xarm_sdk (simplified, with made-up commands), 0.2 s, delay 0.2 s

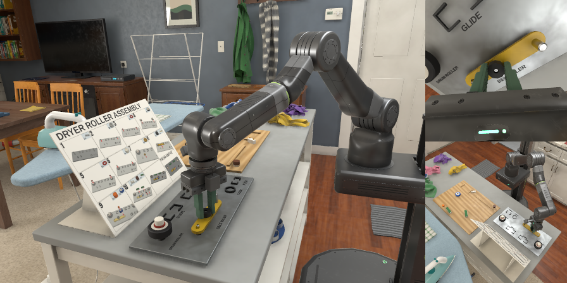R 480 558 42, 0 0 -100, -50 -87 0, 27. Base. Camera 183 1220 484, 36 -88 -33, -93 -36 -4
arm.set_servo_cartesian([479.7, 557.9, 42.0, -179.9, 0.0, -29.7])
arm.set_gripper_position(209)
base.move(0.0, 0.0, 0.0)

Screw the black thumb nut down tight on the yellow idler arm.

arm.set_servo_cartesian([479.6, 558.6, 42.8, -180.0, 0.0, -41.9])
arm.set_gripper_position(0)
base.move(0.0, 0.1, 0.0)
